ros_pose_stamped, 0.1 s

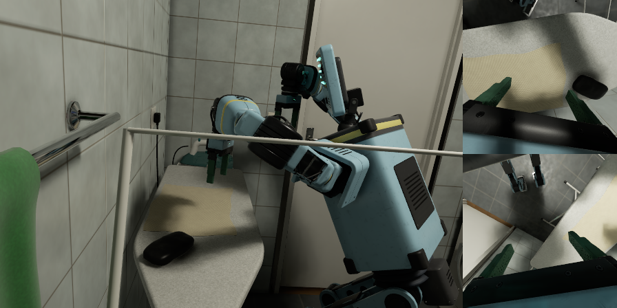R 361 56 1171, 0 0 -100, 0 100 0, 110. L 355 436 1041, 0 7 -100, -39 92 7, 110. Camera -317 1166 1374, 63 -74 -25, -74 -66 9
right_pose: {position: {x: 0.3610, y: 0.0564, z: 1.1708}, orientation: {x: 0.000, y: 1.000, z: 0.001, w: 0.000}}
right_gripper: {position: 0.1100}
left_pose: {position: {x: 0.3545, y: 0.4355, z: 1.0406}, orientation: {x: -0.201, y: 0.979, z: 0.035, w: 0.007}}
left_gripper: {position: 0.1100}

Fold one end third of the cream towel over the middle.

right_pose: {position: {x: 0.3608, y: 0.0564, z: 1.1712}, orientation: {x: 0.000, y: 1.000, z: 0.001, w: 0.000}}
left_pose: {position: {x: 0.3386, y: 0.4455, z: 1.0346}, orientation: {x: -0.286, y: 0.957, z: 0.043, w: 0.010}}
